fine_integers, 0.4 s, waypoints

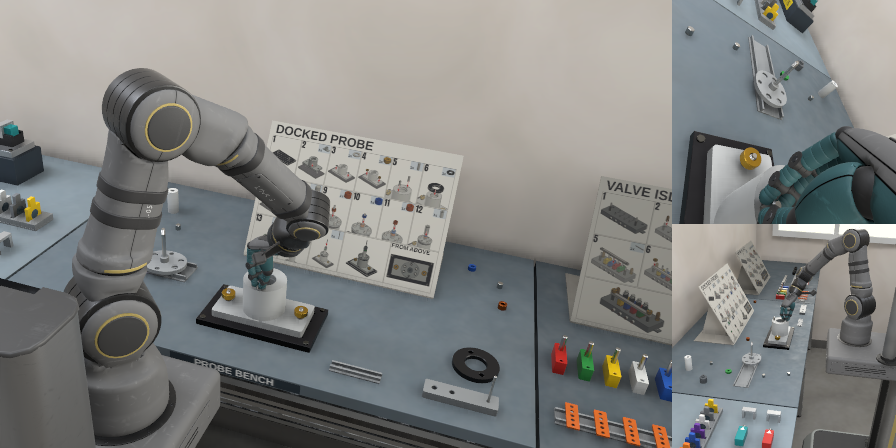R 369 -85 957, 0 2 -100, 64 77 2, 1, tips 13 32 104, 20 45 105, 6 48 106. Base. Camera -496 -399 1592, 86 19 -48, 26 -96 9
36908,-8515,95673,-10705,-29461,-376,118,1260,3245,10432,2023,4488,10510,558,4760,10566,0,0,0

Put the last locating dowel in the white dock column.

36895,-8511,95643,-10702,-29460,-374,389,1256,3130,10439,2030,4687,10518,558,4956,10572,2,23,0
